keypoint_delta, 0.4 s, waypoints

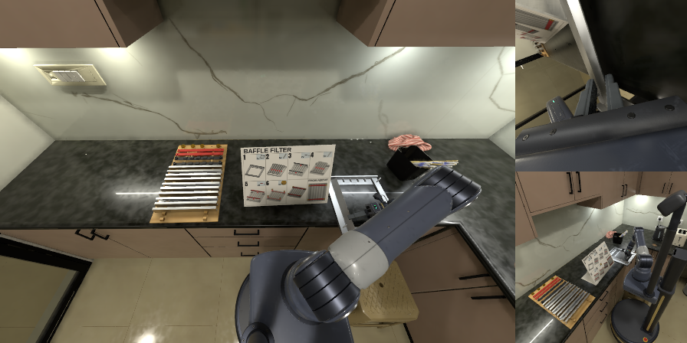R 435 759 326, -82 57 -1, 57 82 1, 16. Base. Head 0 52. Camera 787, 0 78 62, 100 0 0

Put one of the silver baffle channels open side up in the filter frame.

R500499501497497497503505497 B500500500 E498495
